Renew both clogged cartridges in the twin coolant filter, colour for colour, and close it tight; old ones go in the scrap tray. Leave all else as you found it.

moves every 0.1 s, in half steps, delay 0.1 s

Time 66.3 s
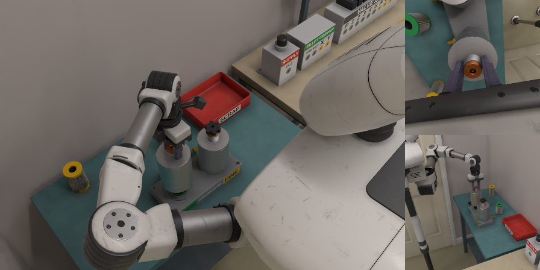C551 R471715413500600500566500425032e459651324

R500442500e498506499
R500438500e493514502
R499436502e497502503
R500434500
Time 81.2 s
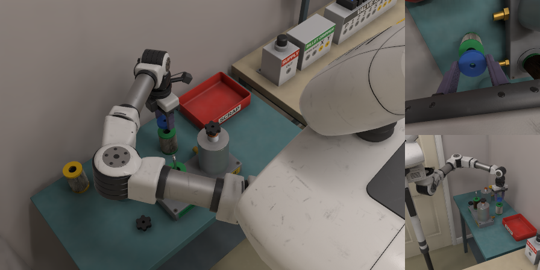C551 R461739457500600500566500425047e450669368

R500526500
R500518503
R500514500
R500510500
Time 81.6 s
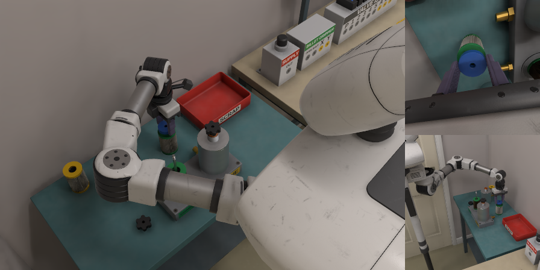C551 R461744457500600500566500425047e450673368

hold
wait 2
R500500500
R499504502
R500506503
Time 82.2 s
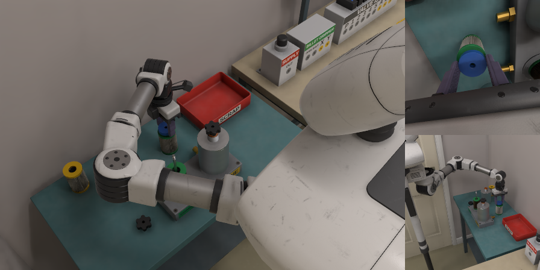C551 R461745457500600500566500425047e450673368

R500506503
R502504501
R500504500
R500504500
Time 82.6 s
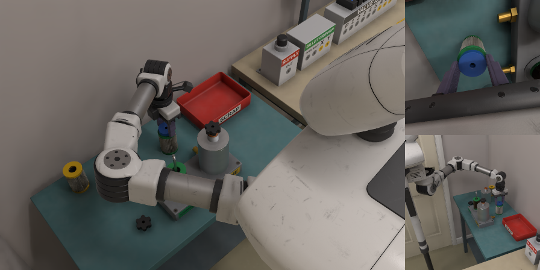C551 R461746458500600500566500425047e450674369

hold
hold
R500500500500500500531
hold
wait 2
